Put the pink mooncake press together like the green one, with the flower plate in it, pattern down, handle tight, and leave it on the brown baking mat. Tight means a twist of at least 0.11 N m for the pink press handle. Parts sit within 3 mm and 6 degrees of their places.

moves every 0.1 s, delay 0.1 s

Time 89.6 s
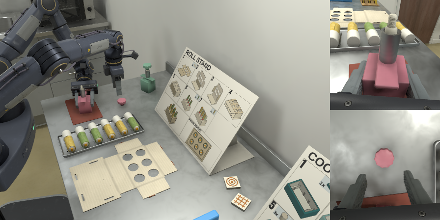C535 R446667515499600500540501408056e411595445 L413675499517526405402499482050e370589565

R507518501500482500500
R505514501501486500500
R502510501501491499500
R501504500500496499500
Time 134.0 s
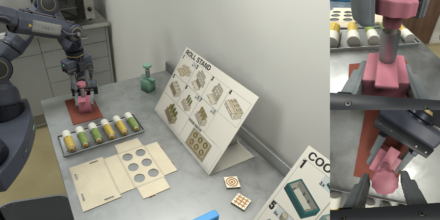C535 R412655504499600500570501572047e367563449 L413675499517526405402499482050e370589565

R500499499500448500500
R499499499500447500500
R498499499500447500500
R499499499500448500500
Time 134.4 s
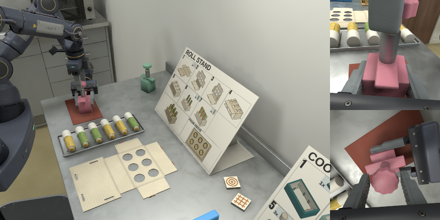C535 R412655504500600499492501600047e373563444 L413675499517526405402499482050e370589565

R499499498500447500500
R500499498500447500500
R499499498500448500500
R499499499500448500500
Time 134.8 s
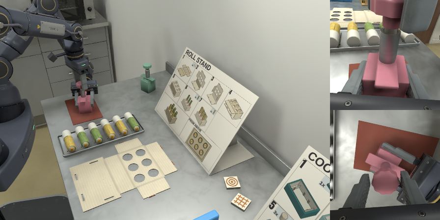C535 R412654504501600499426501567047e379564440 L413675499517526405402499482050e370589565

R499499499500448500500
R500499499500447500500
R500499499500447500500
R499500499500447500500
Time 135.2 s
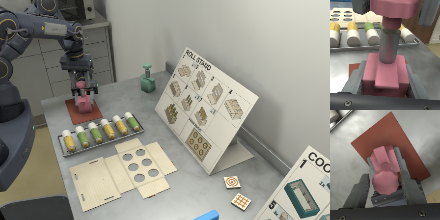C535 R412654504501600499400501499047e385565437 L413675499517526405402499482050e370589565

R498500499500448500500
R498500499500448500500
R499500499500448500500
R499500499500447500500
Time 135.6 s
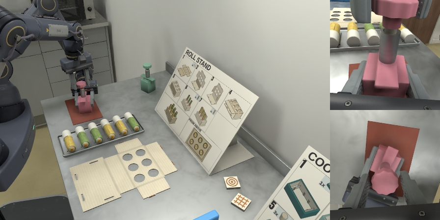C535 R412654504501600500428501431047e391567434 L413675499517526405402499482050e370589565

R499500499500447500500
R499500499500447500500
R499499499500448500500
R499499499500448500500
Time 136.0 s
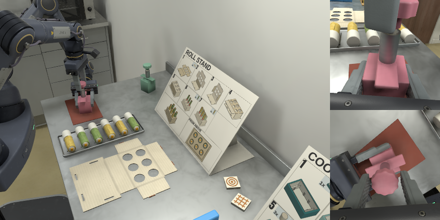C535 R412655504501600501486501401047e397571431 L413675499517526405402499482050e370589565

R499499499501448500500
R499499499501448500500
R499499499500451500500
R499500499500468500500
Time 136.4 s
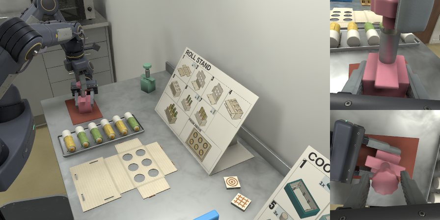C535 R412654504500600502564501423047e402574429 L413675499517526405402499482050e370589565

R499500499500486500500
hold
hold
R499499499500501500497
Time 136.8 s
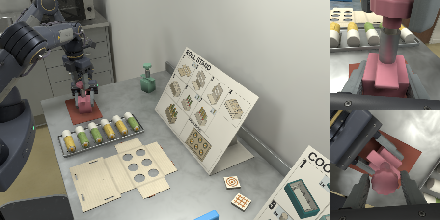C535 R411655504500600501584501446047e404576428 L413675499517526405402499482050e370589565

R499499499500501500508
hold
hold
R500499499500500500497
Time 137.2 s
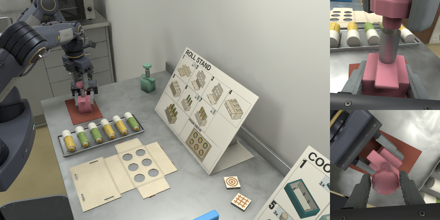C535 R411654504500600501583501445044e404576428 L413675499517526405402499482050e370589565

hold
hold
R499500498501500500497
hold
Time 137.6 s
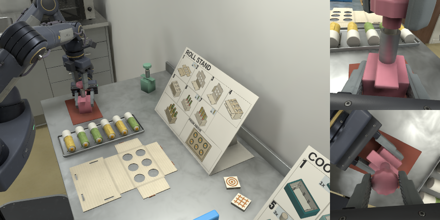C535 R412654504499600501583501445037e404576428 L413675499517526405402499482050e370589565

R499499499500500500497
hold
R499499499
hold
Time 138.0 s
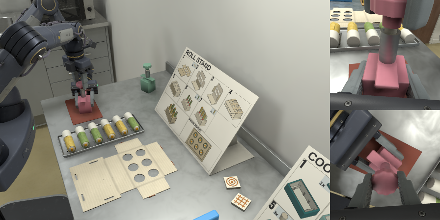C535 R412655504499600501583501445037e404576428 L413675499517526405402499482050e370589565

hold
R499499499500522500500
R499499499500544500500
R499499499500556499500
R499499499500557499500
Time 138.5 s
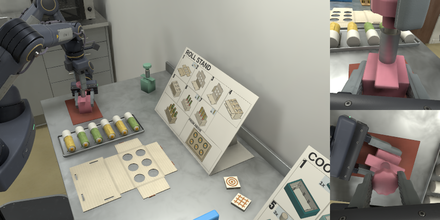C535 R412655504500600501556501417037e402575429 L413675499517526405402499482050e370589565

R499499498500556500500
R500499498500557500500
R499499498500557500500e483490508
R499499499500557500500
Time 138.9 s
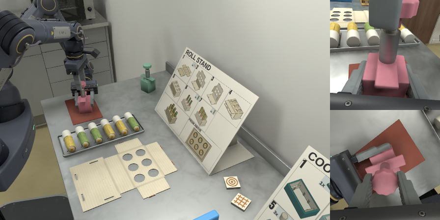C535 R412655504501600501478501402037e396570431 L413675499517526405402499482050e370589565

R499499499500555500500
R500500499500557500500
R500499499500557499500
R499499498500552499500
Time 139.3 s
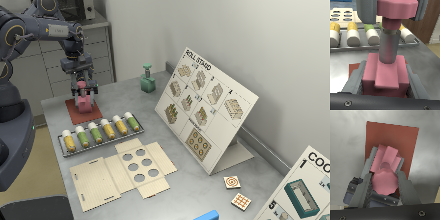C535 R412655504501600500415501448037e389567434 L413675499517526405402499482050e370589565

R499499498500533500500
R500499498500513500500
R500499499 L499499499500499500500
hold
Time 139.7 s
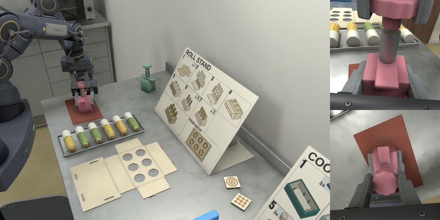C535 R412655504501600499401501485037e386566436 L413675499517526405402499482050e370589565

L499499499
hold
R499500499500503500500
R499500499500521500500
R499500498500542499500
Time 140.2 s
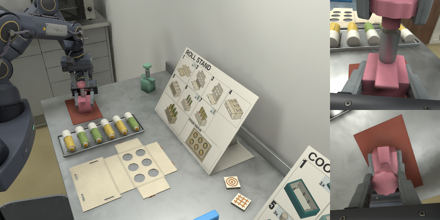C535 R412655504501600499401501486037e386566437 L413675499517526405402499482050e370589565

R499500498500555499500
R500500498500557500500
R500500499500559500500
R500499499500557499500
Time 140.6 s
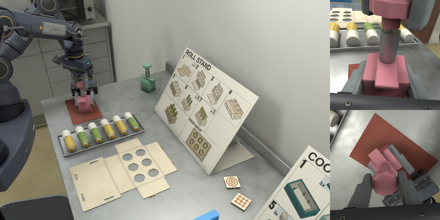C535 R412655504500600498414501551038e381564440 L413675499517526405402499482050e370589565

R500499499500559499500
R499499498500555500500
R499500498500537500500
hold
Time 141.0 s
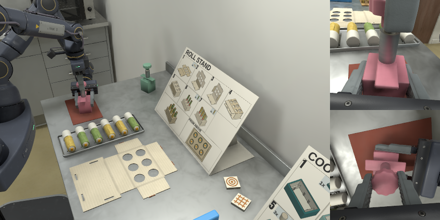C535 R412655504499600499475501597038e375563443 L413675499517526405402499482050e370589565

R500500499
R500500499500501499508
hold
hold
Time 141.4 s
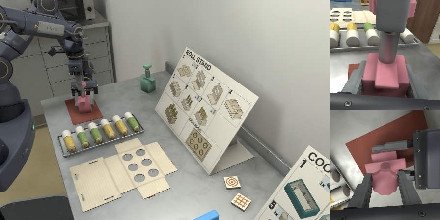C535 R412655504499600499489501599038e374563444 L413675499517526405402499482050e370589565

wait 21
R499499499500500500506
hold
hold
hold
hold
hold
hold
R499499498500506500500
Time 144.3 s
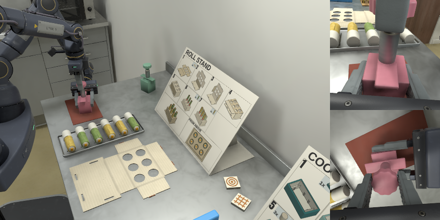C535 R412655504499600499490501599038e374563444 L413675499517526405402499482050e370589565

R499499498500510500500
R499499498500513500500
R499499499500512500500
R500499499500509500500
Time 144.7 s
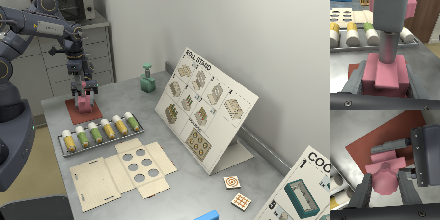C535 R412655504499600499500501600039e373563444 L413675499517526405402499482050e370589565

hold
hold
hold
R499499499500505500500
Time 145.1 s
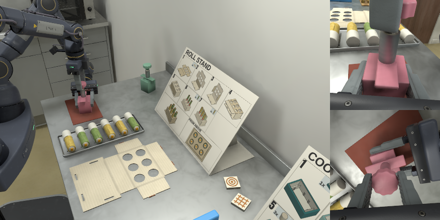C535 R412655504499600499507501600038e373563445 L413675499517526405402499482050e370589565

R499499499500510500500
R499499498500513500500
R499499498500512500500
R499499498500508500500
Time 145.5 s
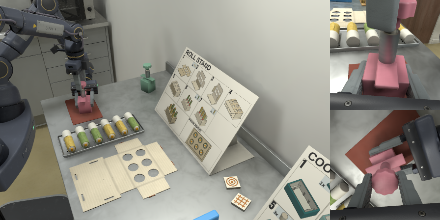C535 R412655504499600499518502598038e372563445 L413675499517526405402499482050e370589565

hold
R499499498500501499506
hold
hold
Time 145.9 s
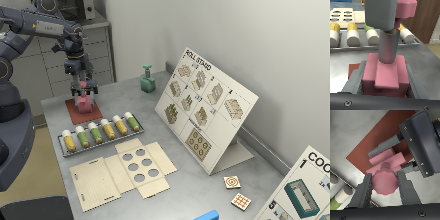C535 R412655504498600499525501597037e371563446 L413675499517526405402499482050e370589565

R500500499500500500500
R500500499500500500506
hold
hold
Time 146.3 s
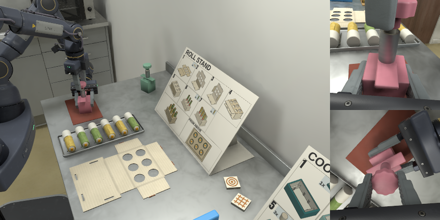C535 R412655504499600499525501597036e371563446 L413675499518526405402499482050e370589565

hold
R499499499500500500523
hold
hold
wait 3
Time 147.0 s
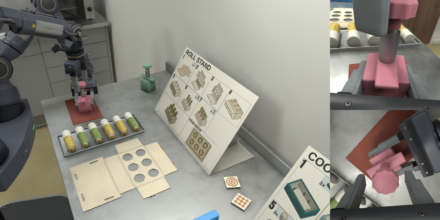C535 R412655504499600499525501597059e371563446 L413675499518526405402499482050e370589565

hold
hold
L499500499500500500525
hold
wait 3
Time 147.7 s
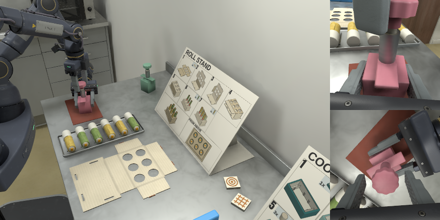C535 R412655504499600499525501597059e371563446 L413675499518526405402499482061e370589565

hold
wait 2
R499493498 L498498505
R499484498 L497496511
R500475498 L496494517
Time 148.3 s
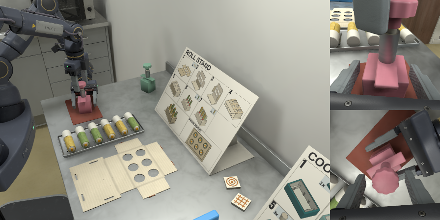C535 R412654504499600499525501597059e371563445 L412675500518526405402499482075e369589565

R501471499 L496493519
R503468498 L495493522
R504469496 L495493522
R509472492 L495492522
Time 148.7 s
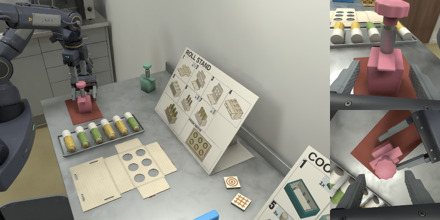C535 R413643504499600499525501597059e370561442 L411672508518526405402499481075e366587566

R514476487 L495491520
R519480483 L495489519
R522484482 L495488517
R523487482 L495487517
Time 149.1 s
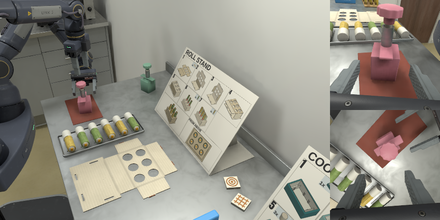C535 R418633499499600499525501597059e371560438 L409669517518526405402499481075e362585566

R522490482 L496486517
R523492481 L496484516
R522494481 L496483515
R518497484 L496486511
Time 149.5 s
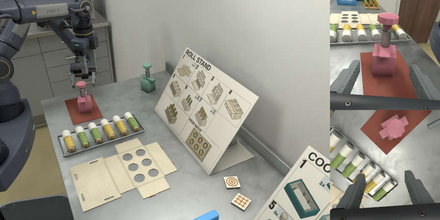C535 R426629493499600499525501597059e375560435 L408664523518526405402499481075e358582566

R512499489 L497490507
R506499494 L498495503
hold
hold
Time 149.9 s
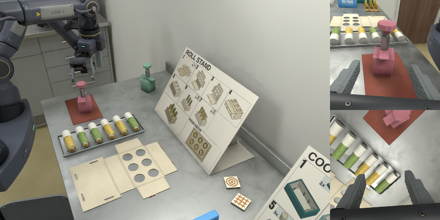C535 R434628488499600499525501597059e378561434 L407659528518526405402499482075e356580565

hold
hold
hold
hold
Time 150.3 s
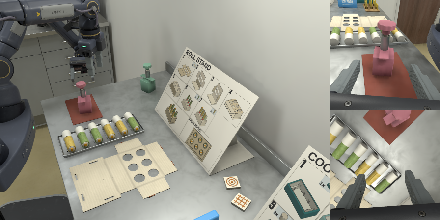C535 R434628488499600499525501597059e378561434 L407659528518526405402499482075e356580565

hold
hold
hold
hold
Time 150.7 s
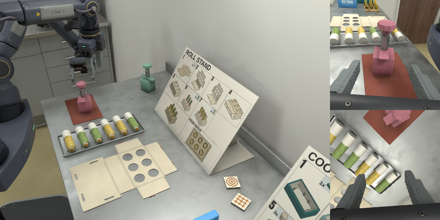C535 R434628488499600499525501597059e378561434 L407659528518526405402499482075e356580565

done
